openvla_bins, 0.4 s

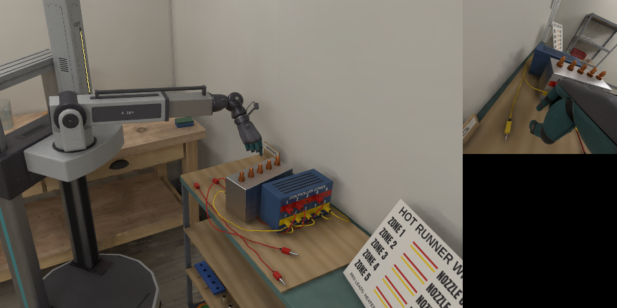R 114 -12 1917, 26 79 56, 36 46 -81, 8, tips 15 29 122, 16 66 123, 6 37 87, -9 31 78, -18 32 71. Base. Camera 1884, 1 -88 -48

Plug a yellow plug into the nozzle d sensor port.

133 129 138 128 80 101 22 128 128 128 128 128 128 128 128 128 128 128 128 128 128 128 128 128 128
